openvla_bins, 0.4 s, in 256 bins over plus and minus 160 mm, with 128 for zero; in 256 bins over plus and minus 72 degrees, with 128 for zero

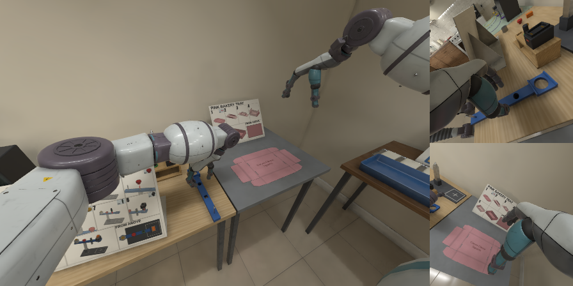R 350 -186 604, 0 83 55, -42 -50 76, 119, tips 21 -13 152, 30 130 154, 6 130 155. L -64 172 694, 0 83 55, 89 -25 37, 52, tips 21 -22 153, 30 -94 155, 6 -94 155. Base. Head -25 33. Camera 1424, 0 -83 -55

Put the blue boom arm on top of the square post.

128 128 128 128 128 128 255 128 128 128 128 128 128 128 128 128 131 138 119 128 129 129 111 128 128 128 128 128 128 128 128 128 128 128 128 128 128
